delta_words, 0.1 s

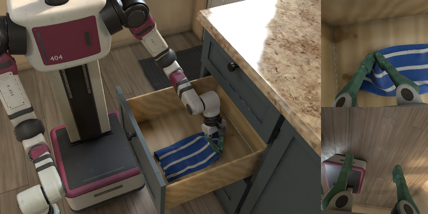R -326 972 348, 0 100 0, -92 0 -39, 100. L 241 1013 689, 24 89 -39, -85 0 -53, 2. Camera 1506, 1 74 67, 100 -1 0

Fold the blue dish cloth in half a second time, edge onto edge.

R right 0 L up 1 close 2
